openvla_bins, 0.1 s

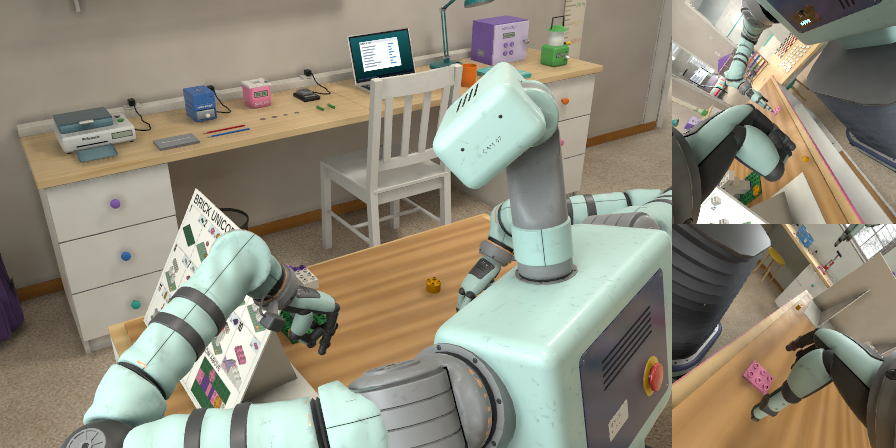R 261 177 1258, 2 90 44, -85 25 -47, 60, tips 12 -10 103, 13 89 104, 5 36 62. L -22 178 956, 6 89 46, -84 30 -46, 0, tips 18 -37 67, 15 -40 105, 5 -37 63. Base. Camera 797, -4 -89 -45

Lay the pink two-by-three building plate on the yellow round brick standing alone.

128 130 129 128 128 128 183 128 131 128 128 124 128 128 128 128 128 128 128 128 128 128 0 128 128 128 128 128 128 128 128 128 128 128 128
